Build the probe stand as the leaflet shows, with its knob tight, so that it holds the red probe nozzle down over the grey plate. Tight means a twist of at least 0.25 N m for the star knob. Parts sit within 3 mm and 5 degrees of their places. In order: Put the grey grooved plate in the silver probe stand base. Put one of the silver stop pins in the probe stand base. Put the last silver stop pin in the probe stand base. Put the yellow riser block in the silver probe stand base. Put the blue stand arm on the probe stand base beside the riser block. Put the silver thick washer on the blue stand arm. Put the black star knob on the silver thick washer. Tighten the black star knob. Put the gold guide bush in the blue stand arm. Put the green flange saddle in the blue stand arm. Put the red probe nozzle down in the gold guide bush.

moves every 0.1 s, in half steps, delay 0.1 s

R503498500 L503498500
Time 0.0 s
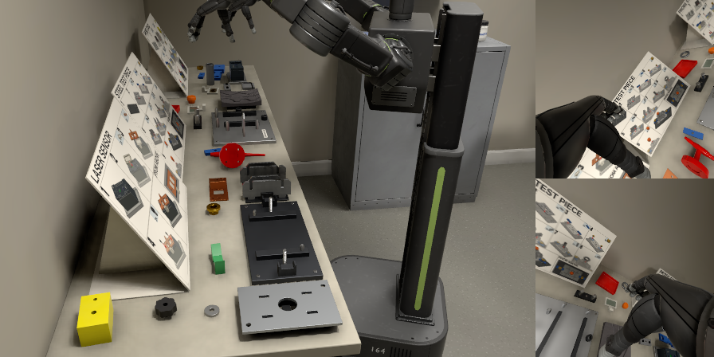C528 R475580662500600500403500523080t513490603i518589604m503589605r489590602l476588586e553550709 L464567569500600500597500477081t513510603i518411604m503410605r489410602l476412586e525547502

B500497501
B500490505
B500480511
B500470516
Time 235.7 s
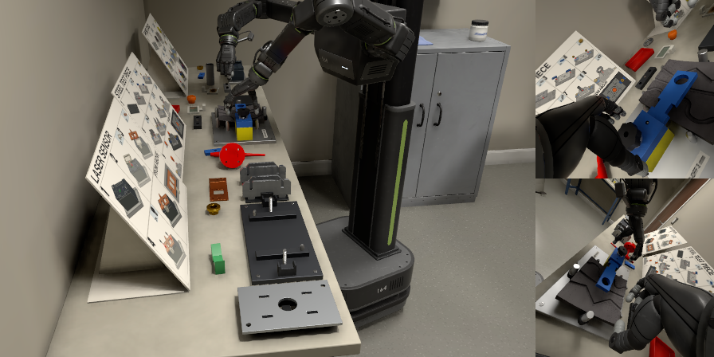C528 R466626678499600501492500400020t513517590i514562592m505537562r492534556l482533550e496577769 L479635622501600501599499487075t512504605i518417606m503414605r489417602l477417588e540545571

L500502500500452500500i500503500m500505500l500503502
L501502501499454501500t500497500i500504500r500504500e477520514
L500502503499454501500i500503500m500505500r500504500l500504502e476532508
L501504501500452500500t500497500i500503500m500505500r500505500l500504502e475542504
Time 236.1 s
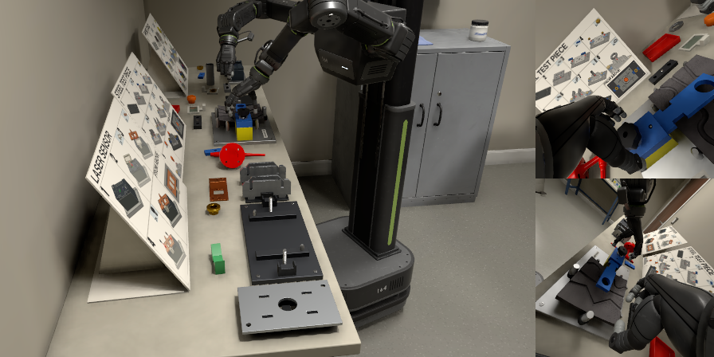C528 R466626678499600501492501400020t513517590i514562592m505537562r492534556l482533550e496577769 L479635622500600502599499515066t512500605i518421606m503420605r489421602l477420590e536548573

L503504500499452499500t500497500i500503500m500505500e475546504
L503504500499452499500i500503500m500505500r500504500l500504501
L503504500499454499500t500497500i500504500
L501502501500456500500t500497500m500503500r500503500l500503500
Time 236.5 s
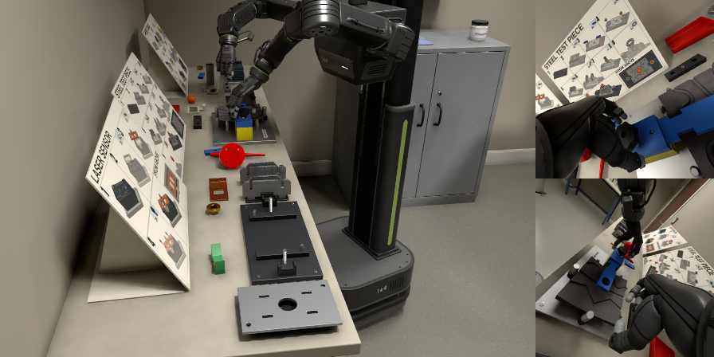C528 R466626678499600501492501400020t513517590i514562592m505537562r492534556l482533550e496577769 L479636623501600501591499541059t512496605i518425606m503425605r489426602l477424591e532554574

L501500501500464500500i500503500m500502500l500501500e481504526
L503500500500474500500t500499500i500500499
Lt500492500i500504500m500503500
Lt500500499i500500499m500501500
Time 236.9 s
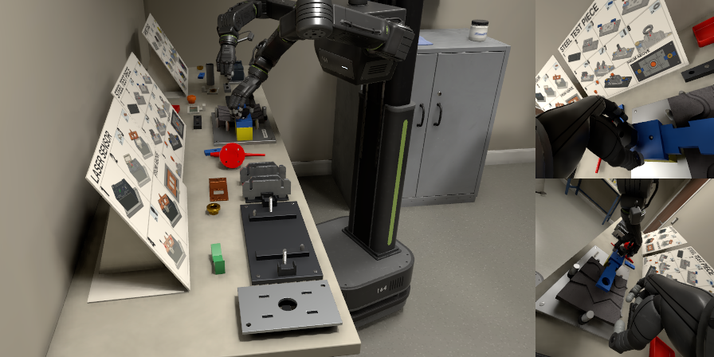C528 R466626678499600501492501400020t513517590i514562592m505537562r492534556l482533550e496577769 L479636623501600501580499561053t513494605i518429605m503428605r489428602l477427592e529556578

Lt500492499i500505500m500503499
Lt500502500i500499500m500499500
Lt500502500
Lt500498500i500503500m500502500r500503500l500503500
Lt500495500i500505500m500505500r500505500l500506500
Lt500495500r500505500
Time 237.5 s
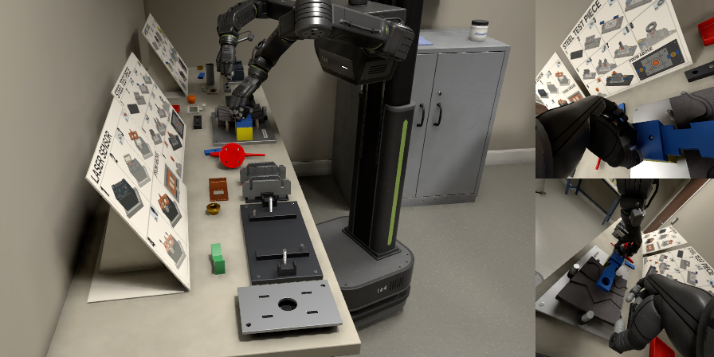C528 R466626678499600501492501400020t513517590i514562592m505537562r492534556l482533550e496577769 L479637623501600501578499562048t512491604i518430605m503430605r489429602l477427592e529556578

Lt500496500i500505500m500505500r500505500l500505500
Lt500496500i500505500m500505500r500505500l500505500
Li500505500m500505500r500505500l500505500
Lt500501500i500505500m500505500r500505500l500505500
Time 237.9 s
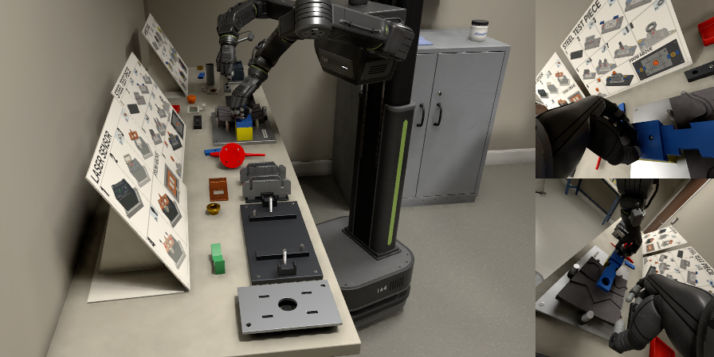C528 R466626678499600501492501400020t513517590i514562592m505537562r492534556l482533550e496577769 L479637623501600501578499562036t513486604i518437605m504436605r489435602l477434592e529556578

Lt500492498i500504499m500502499r500506500l500505500
Lt502475493i500511497m500505498
L503498500t504461485i499518494m500509497
Lt504460483i499521493m500511496
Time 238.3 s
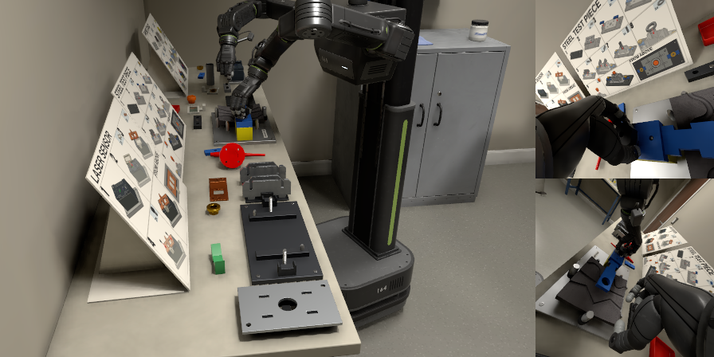C528 R466626678499600501492501400020t513517590i514562592m505537562r492534556l482533550e496577769 L479637623501600501578499562033t513484604i518439605m503438605r489442602l477440592e529556578

Lt504461483i499523493m500514496r500502500l500502500
Lt504462482i500524492m501514496r500503500l500503500
hold
hold
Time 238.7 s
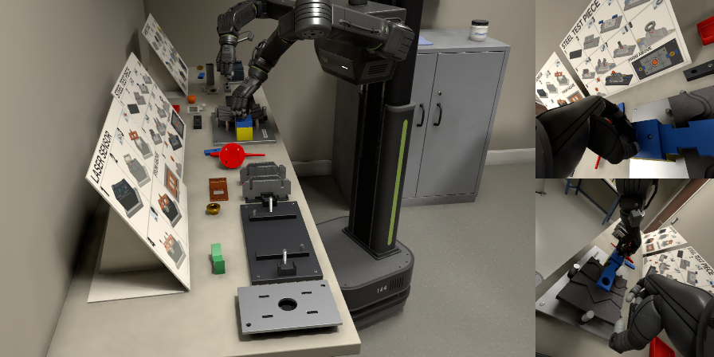C528 R466626678499600501492500400020t513517590i514562592m505537562r492534556l482533550e496577769 L479637623501600501578498562028t514481604i518440605m503439605r489444602l476442592e529556578

Lt503462482i497521493r501507498
hold
L500494497499502501500
L501492496499504501500r500504499
L501492496499508501500
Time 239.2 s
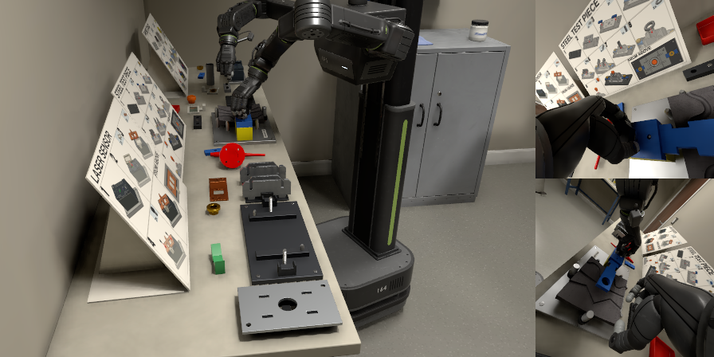C528 R466626678499600501492500400020t513517590i514562592m505537562r492534556l482533550e496577769 L479637623501600501579498562026t514480604i518442605m503441605r490446602l476444592e529556578

L501492496500512503500
L503492497500516503500r501502499e510490492
L503492497500518503500
L503492497499520501500
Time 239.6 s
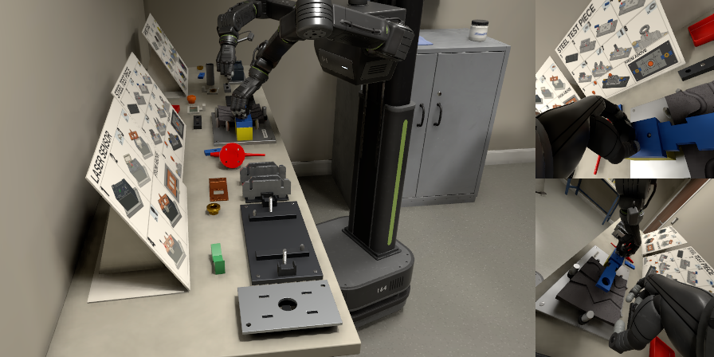C528 R466626678499600501492500400020t513517590i514562592m505537562r492534556l482533550e496577769 L479637623501600501583498556026t515480604i518442605m503441605r489446602l476444592e529556577

L501492496499520501500t500462481i499523491m501514495r501505498
L501488493499520501500t501465481i499520492m501513496l500505500
L501484493500518503500t500468483m500511497
L504484493502520504500i498515495r500503499
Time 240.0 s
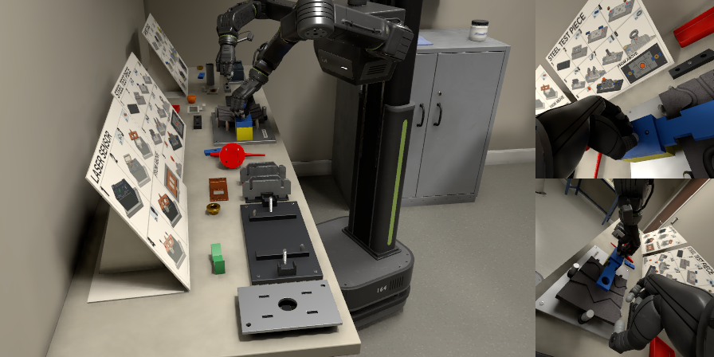C528 R466626679500600500492500400020t513517590i514562592m505537562r492534556l482533550e496577769 L479638624502600500589498546010t520471602i520451603m504445603r489449601l476446592e530555576

L504484493502520504500t498468482i496513495m500512497r501503499l501502500
L502486491501518501500t495474484i496514494m501511497r501504499l501503500
L505488491500518503500t493486492i497517492m501511497r501505498l500504500
L508492494500518503500t490497501i497521490m501511496r501506498l500505500
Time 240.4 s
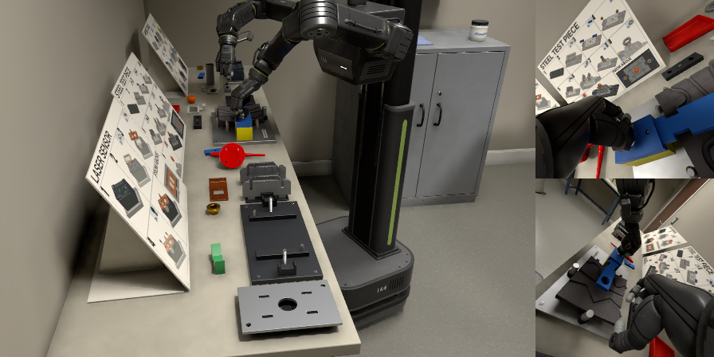C528 R466626678500600501492500400020t513517590i514562592m505537562r492534556l482533550e496577769 L478637623502600502593498537000t529443587i521452604m503450604r489449602l477450592e532555573

L510490498497520503500t488501505i496519491m501510496
L513490501499520501500t491501504i498520491m501509496l500503500
L516490501499520501500r500503499l500502500e510490492
L516490501499520501500t491500502i499521490m501509496l500502500
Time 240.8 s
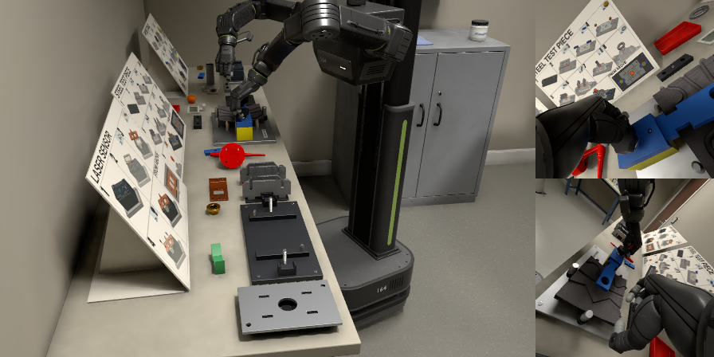C528 R466626678500600501492501400020t513517590i514562592m505537562r492534556l482533550e496577769 L478638623502600501596498526000t527439588i517453604m503455603r490453601l477455592e534555571

L516490501497520503500t491500501i498522489l500502500
L516490501499520504500t491499501m501509496r501503499l500502500
L517490502499518504500l501500500
L518490501500518503500i498520490l500501500
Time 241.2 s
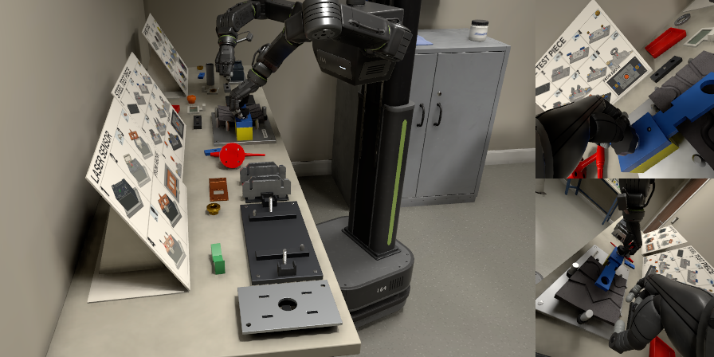C528 R465626678500600501492501400020t513517590i514562592m505537562r492534556l482533550e496577770 L477638623502600501599498515000t525439588i518456604m505457603r490455601l476457592e535554570

L518490501499518501500m499508496
L518490501499520501500m499509496r500502500
L518490501500520503500i498522489l500501500
L517490499500520503500t493499500
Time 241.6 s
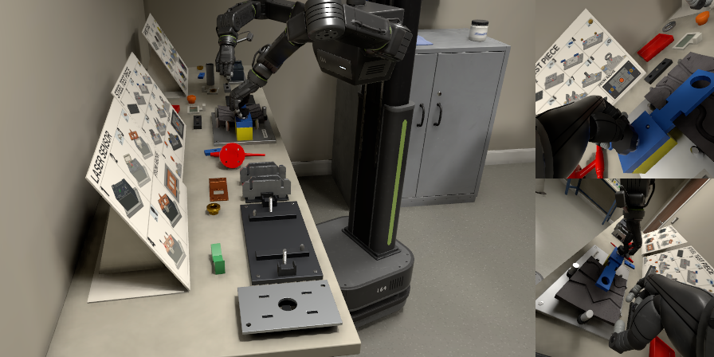C528 R466626678500600501492500400020t513517590i514562592m505537562r492534556l482533550e496577770 L478638623502600501600498505000t524438588i517454605m505456604r490456601l476458592e537554568

L518490501500520503500r501503499
L520490499499520501500i498523488
L520490499499520501500l500501500
L520490499499518501500e508490497
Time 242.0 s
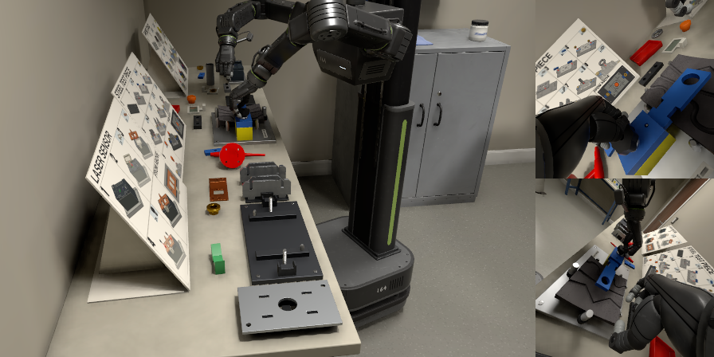C528 R466626678500600501492501400020t513517590i514562592m505537562r492534556l482533550e496577770 L478638623502600501600498493000t525438588i518454605m506456604r490457601l477458592e538554566

L520490499499518504500r500503499
L520490499499518504500r500502499
L520490499499520504500m499509495
L520490496500520503500r501503499
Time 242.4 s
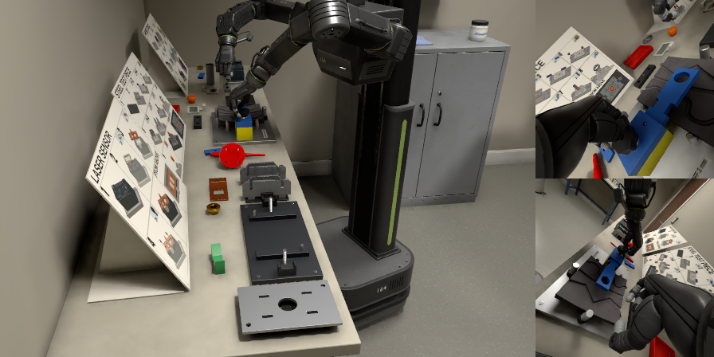C528 R466626679500600500492500400020t513517590i514562592m505537562r492534556l482533550e496577770 L478638623502600501599498483000t525438588i518454605m506456604r489458601l476459592e539553566

L520490496500520503500
L518490495500518503500
L518490492500518503500l500499500
L517490491499518504500r501505498l500497500
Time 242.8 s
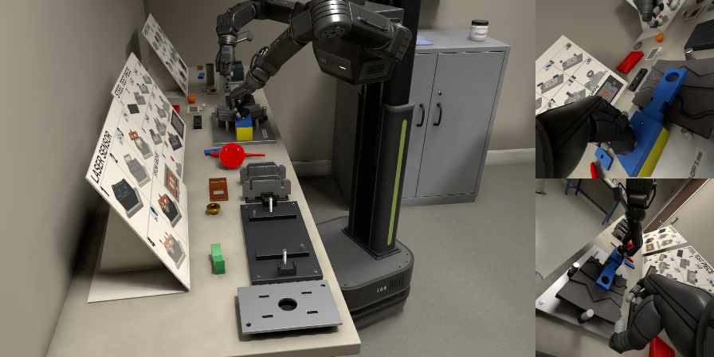C528 R466626679500600500492500400020t513517590i514562592m505537562r492534556l482533550e496577770 L478638624503600501596498472000t526438588i518455605m506455604r489458602l476459592e540553565

L515490489499518504500l500498500
L515490489499518504500l500498500e508496494
L516490488499518504500r502506497
L516490488499518504500l500501500e509504487
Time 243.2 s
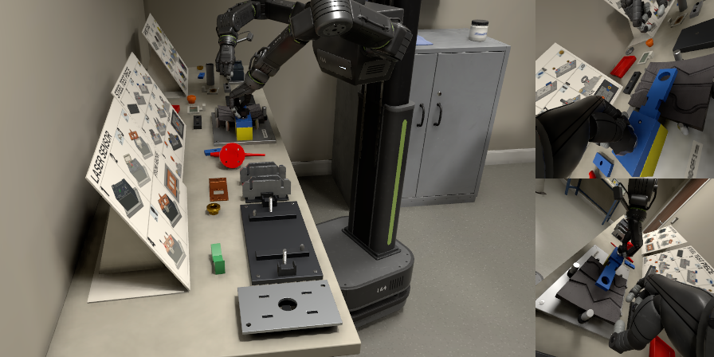C528 R466626679500600500492500400020t513517590i514562592m505537562r492534556l482533550e496577769 L479638624503600500593498463000t525438588i518455605m506456604r489459603l476457592e541551566

L516490488500514503500r501504497l501500500
L515488489500510503500e509508487
hold
Lr502506497
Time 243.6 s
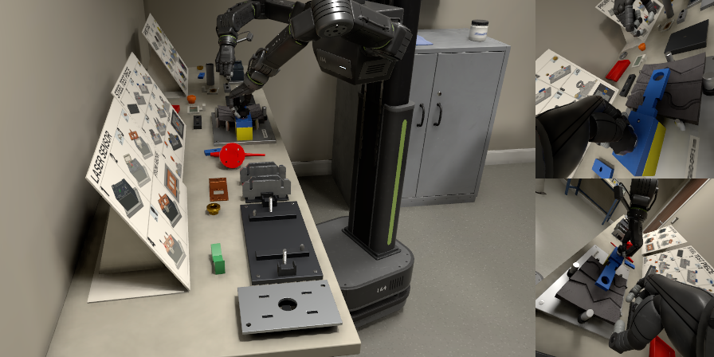C528 R466626679500600500492500400020t513517590i514562592m505537562r492534556l482533550e496577769 L479638624503600500589497454000t525438589i518455605m506456604r489459602l477457592e541552565

Lr502505497
Lr502506497
hold
hold
